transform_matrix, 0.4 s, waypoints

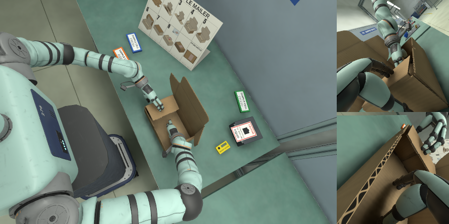R 454 -91 11, 18 1 -98, 13 99 4, 81, tips 11 -11 102, 17 87 105, 3 87 104. L 423 59 76, 16 -40 -90, -31 85 -43, 77, tips 12 5 105, 18 -84 105, 4 -86 105. Base. Camera 231 -233 971, 25 24 -94, 89 -44 12
right matrix: -0.974 0.131 0.183 0.454 0.136 0.991 0.013 -0.091 -0.179 0.038 -0.983 0.011; gripper: 0.081; thumb: 0.011 -0.011 0.102; index: 0.017 0.087 0.105; middle: 0.003 0.087 0.104
left matrix: -0.938 -0.309 0.158 0.423 -0.347 0.849 -0.397 0.059 -0.012 -0.427 -0.904 0.076; gripper: 0.077; thumb: 0.012 0.005 0.105; index: 0.018 -0.084 0.105; middle: 0.004 -0.086 0.105
base: 0.000 0.000 0.000

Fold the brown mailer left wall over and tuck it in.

right matrix: -0.976 0.132 0.176 0.454 0.135 0.991 0.002 -0.093 -0.174 0.026 -0.984 -0.001; thumb: 0.013 -0.008 0.104; index: 0.018 0.086 0.105; middle: 0.003 0.087 0.105
left matrix: -0.952 -0.151 0.265 0.435 -0.216 0.948 -0.235 0.067 -0.215 -0.281 -0.935 0.060; index: 0.018 -0.083 0.105; middle: 0.003 -0.085 0.105
